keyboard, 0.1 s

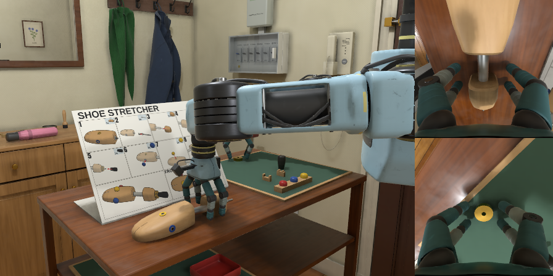R 120 355 1367, 0 100 1, 100 0 -1, 48, tips 19 -32 131, 19 32 131, -19 33 131, -19 -33 131. L -9 360 858, 1 100 1, -61 0 79, 76, tips 18 45 131, 19 -47 131, -19 -48 131, -19 47 131. Base. Camera 387, 0 21 98, 100 0 0

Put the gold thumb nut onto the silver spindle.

R> x5 index 0 -1 0 middle 0 -1 0 ring 0 1 0 L> x20 thumb 0 -4 0 index 0 4 0 middle 0 3 0 ring 0 -4 0
